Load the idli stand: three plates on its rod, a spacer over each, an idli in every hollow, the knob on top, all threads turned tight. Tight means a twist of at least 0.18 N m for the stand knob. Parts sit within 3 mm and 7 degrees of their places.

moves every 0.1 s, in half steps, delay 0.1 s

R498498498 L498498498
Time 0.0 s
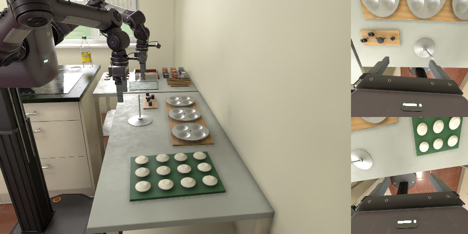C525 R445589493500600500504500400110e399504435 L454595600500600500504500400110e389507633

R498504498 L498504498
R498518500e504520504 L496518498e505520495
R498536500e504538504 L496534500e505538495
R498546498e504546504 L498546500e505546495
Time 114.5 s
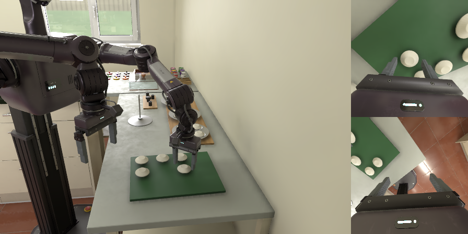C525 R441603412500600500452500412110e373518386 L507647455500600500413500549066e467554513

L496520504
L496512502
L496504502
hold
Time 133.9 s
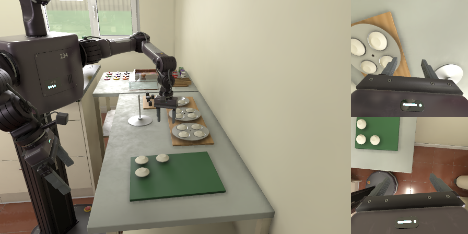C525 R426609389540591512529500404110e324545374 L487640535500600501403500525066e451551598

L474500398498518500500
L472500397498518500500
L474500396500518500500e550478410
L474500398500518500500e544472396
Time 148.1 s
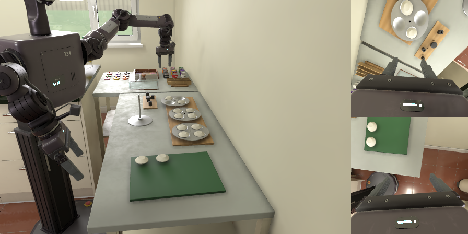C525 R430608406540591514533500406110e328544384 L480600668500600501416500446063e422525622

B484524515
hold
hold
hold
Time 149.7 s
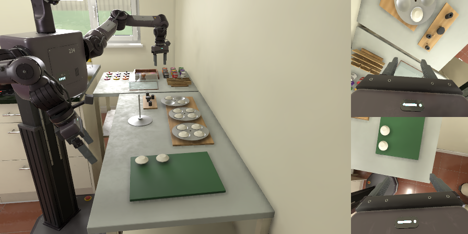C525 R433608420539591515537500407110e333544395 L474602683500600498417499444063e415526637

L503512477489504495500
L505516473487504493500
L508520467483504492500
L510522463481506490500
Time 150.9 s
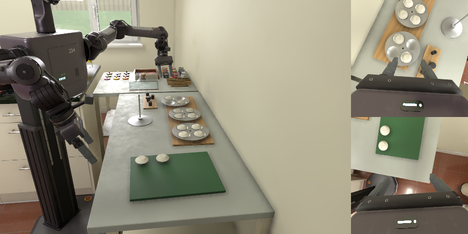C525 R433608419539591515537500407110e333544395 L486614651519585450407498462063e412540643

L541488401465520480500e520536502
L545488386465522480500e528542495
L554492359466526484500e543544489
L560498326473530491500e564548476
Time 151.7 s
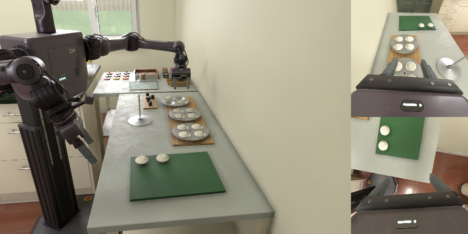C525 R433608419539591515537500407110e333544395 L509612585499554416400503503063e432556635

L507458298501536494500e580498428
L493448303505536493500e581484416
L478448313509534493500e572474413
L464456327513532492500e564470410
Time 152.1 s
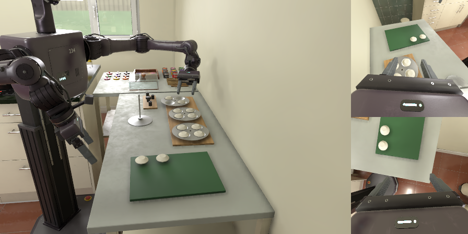C525 R433608419539591515537500407110e332544395 L510602541478556420405506530063e450556620

L447470343518530496500e555464405
L437482360524526497500e547460402
L434492379528522495500e537462403
L431498393529520493500e527458406
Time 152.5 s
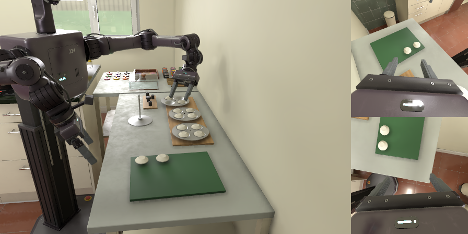C525 R433608419539591515537500407110e332544395 L499597507465569437414502551063e461548600

L431502407529518491500e517456405
L432502419529516487500e509458404
L436504433528514485500e501460409
L441506442526512483500e494458414
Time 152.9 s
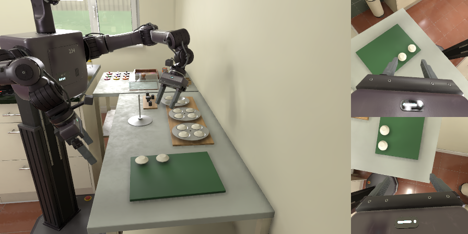C525 R433608419539591515537500407110e332544395 L485598487464584459421497562063e465539580

L446508452524510481500e487456421
R498498504 L451508461524508481500e483464423
L456508469522508479500e480468428
L461508474520506480500e476468434
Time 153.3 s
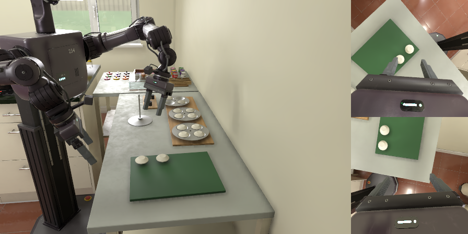C525 R433608419539591515537500407110e332544395 L474600476474594478425495566063e463530563

L468508482518504480500e475472441
L472508485514504482500e476476446
L477508489512504484500e476480452
L481506492512504484500e477484456
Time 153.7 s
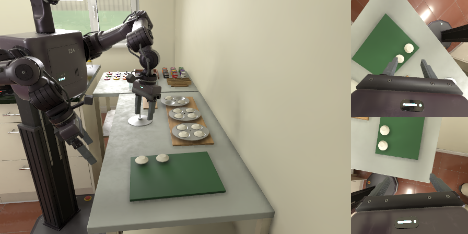C525 R433608419539591515537500407110e332544395 L467602471488599491427497569063e458523551

L485504496511502487500e480490464
L488502497507502487500e483490472
L490502499505502491500e485492478
L492502501503502494500
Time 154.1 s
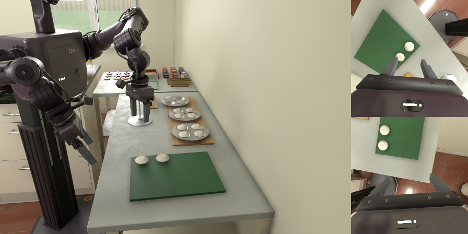C525 R433608419539591515537500407110e332544395 L464603469498600499429499570063e454520544

L496500500502500496500
hold
hold
hold
hold
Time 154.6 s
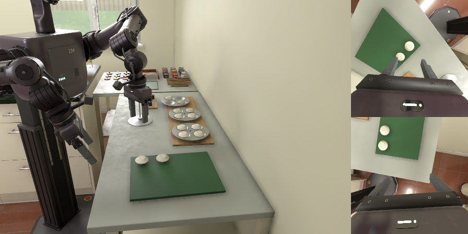C525 R433608419539591515537500407110e333544395 L463603469500600500429500570063e452519542

hold
L501500506
L501500508
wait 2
L498498504
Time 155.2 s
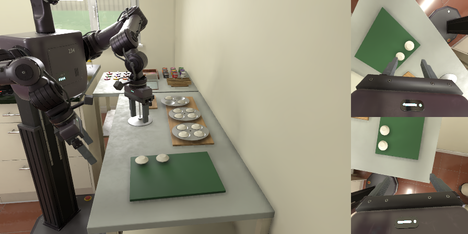C525 R433608419539591515537500407110e332544395 L464603470500600500429500570063e453519543

hold
L498500504
L498504502e493496493
L498514502e493496491
L498530504e495500489
L498550504e503514490
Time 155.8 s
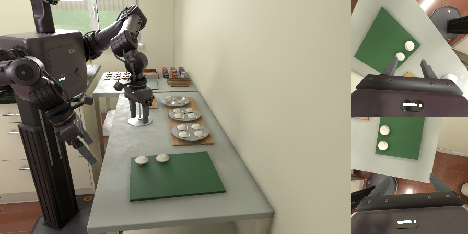C525 R433608419539591515537500407110e332544395 L464605470500600500429500570063e452518543

L498572504e510532485
L498588502500500500503
L500596502
L498596502500500500504
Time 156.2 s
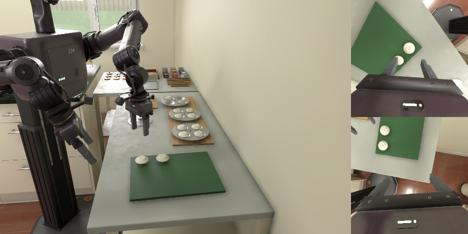C525 R433608419539591515537500407110e333544395 L464620470500600500429500570063e454524540

L498590504
L498576504
L498558504
L498538502
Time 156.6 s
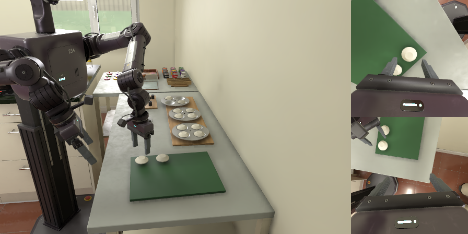C525 R433608419539591515537500407110e332544395 L464640470500600501429499570067e456536537

L498520502
L498508502
hold
hold
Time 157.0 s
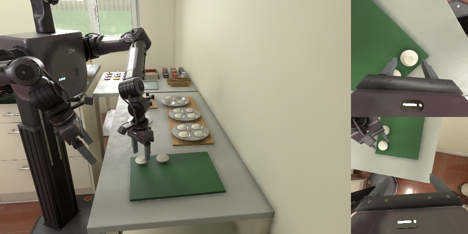C525 R433608419539591515537500407110e332544395 L464646470500600501429499570067e457540535

hold
L498502504
L498508504e497502494
L498520504e497508492
L500526502
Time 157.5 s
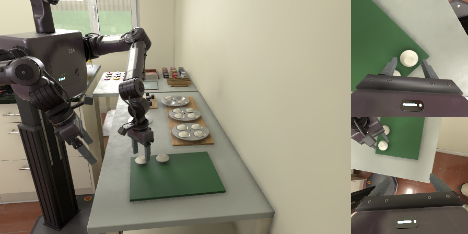C525 R433608419539591515537500407110e332544395 L464647470500600500429500570067e457540535

L498522502
L500512502
hold
L498500504
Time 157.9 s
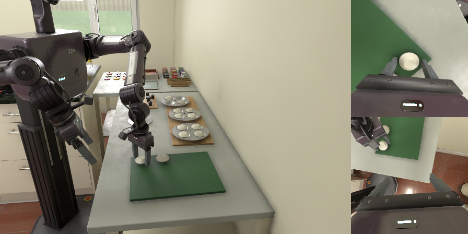C525 R433608419539591515537500407110e332544395 L464652470500600501429499570067e456543534

L498498504498500500482
hold
hold
hold
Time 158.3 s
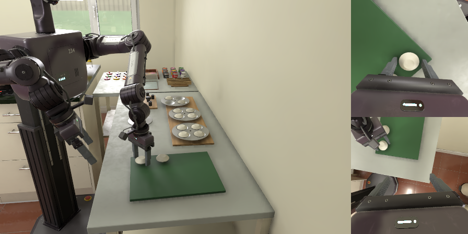C525 R433608419539591515537500407110e332544395 L464652470500600500429500570067e457543535

hold
hold
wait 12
L498498502
L498494502
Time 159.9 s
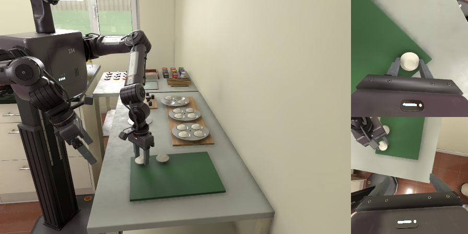C525 R433608419539591515537500407110e332544395 L464652470500600500429500570049e457543535

L498488502
L498470504
L499452510500498498500
L504444534500492498500
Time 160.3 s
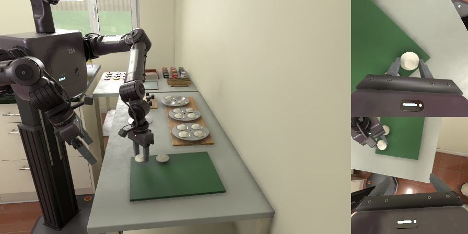C525 R433608419539591515537500407110e332544395 L464647470500600500429500570049e457541535

L509452561500486500500
L514470587500478502500e523474574
L518488605500472502500e524484586
L519498611500470500500e521492592
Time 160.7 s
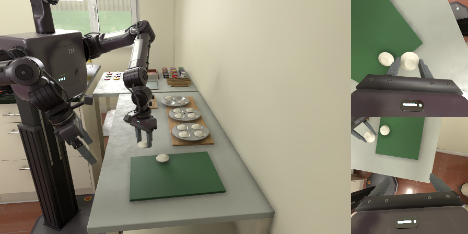C525 R433608419539591515537500407110e332544395 L466639485500600500420500560049e461533548

L517500609500472500500
L515498607500472500500
L516496607502472500500
L517498609502472500500e495498591
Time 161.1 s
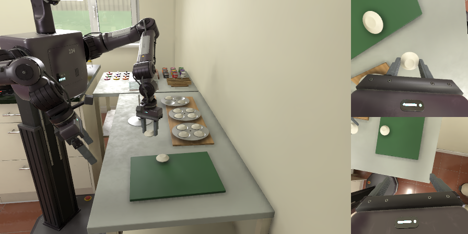C525 R433608419539591515537500407110e332544395 L470639508500600499409500541049e464532570

L516498607500472500500e489510598
L516498607500472500500e484526603
L517500609500472502500
L516500607500472502500e467532598
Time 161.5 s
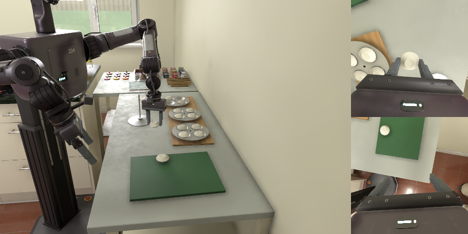C525 R433608419539591515537500407110e332544395 L474639531500600500402500520049e462534593

L516498607500472500500e459532595
L516498607502472500500
L516498607502472500500
L516498607500472500500
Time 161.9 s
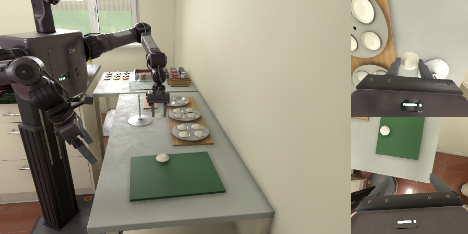C525 R433608419539591515537500407110e332544395 L478638555500600500400500499049e452541615

L516498607500472500500
L516498607502472500500
L516498605502472500500
L518496605502472500500
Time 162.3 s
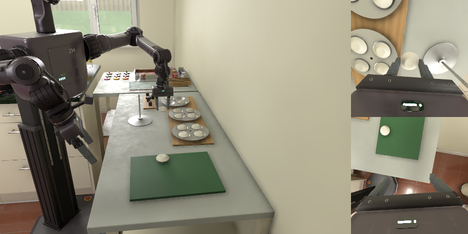C525 R433608419539591515537500407110e332544395 L482638578500600500403499478049e438548630

L516498605500472500500
L516498605500472498500
L516498605502472498500
L514498605502472500500
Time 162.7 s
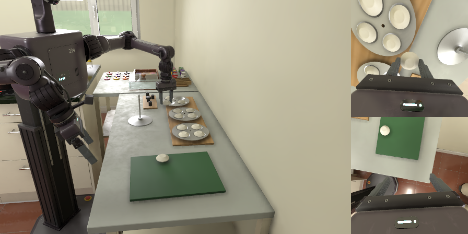C525 R433608419539591515537500407110e333544395 L486638601500600499410500457049e426554639

L516498605502472500500
Re504498502 L516500601502474500500e491496505
L514504589500476500500
L509518559500484500500
